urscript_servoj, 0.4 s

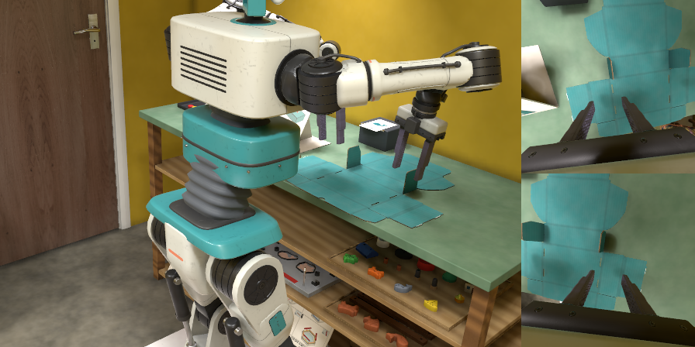R joints 101 38 -116 94 102 -64 53, 492 -167 105, 1 14 -99, -2 -99 -14, 64. L joints 100 31 -114 91 103 -64 54, 497 121 108, 1 -14 -99, -2 -99 14, 64. Torso joints 375. Base. Camera -787 -1018 722, 61 69 -40, 76 -65 4
servoj([1.7581, 0.6640, -2.0176, 1.6476, 1.7801, -1.1129, 0.9190]) # right
rq_move(128) # right
servoj([1.7446, 0.5386, -1.9948, 1.5845, 1.8044, -1.1179, 0.9370]) # left
rq_move(127) # left
set_torso([0.375])
set_base([0.000, 0.000, 0.0000])

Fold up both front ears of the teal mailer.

servoj([1.7898, 0.7861, -2.1388, 2.0644, 1.5442, -1.0664, 1.2562]) # right
servoj([1.7862, 0.6470, -2.1251, 2.0131, 1.5754, -1.0419, 1.2917]) # left
set_torso([0.376])
set_base([0.000, 0.000, -0.0001])
